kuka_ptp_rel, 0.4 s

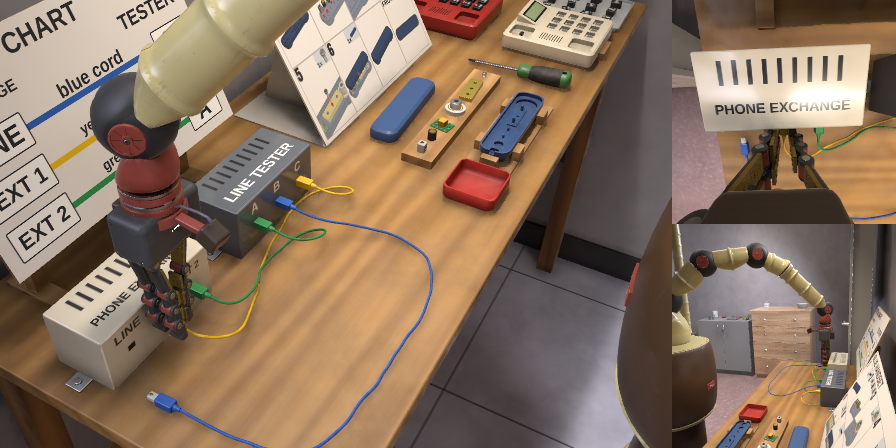R joints -26 48 24 61 0 46 30, 684 322 58, 0 0 -100, -6 -100 0, 13. Torso joints 305. Camera 254 766 716, 33 -68 -66, -90 -45 1

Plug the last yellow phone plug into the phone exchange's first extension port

PTP_REL {A1 0.04, A2 -0.03, A3 0.13, A4 0.08, A5 -0.04, A6 -0.50, A7 0.00}
GRIP(24.1)
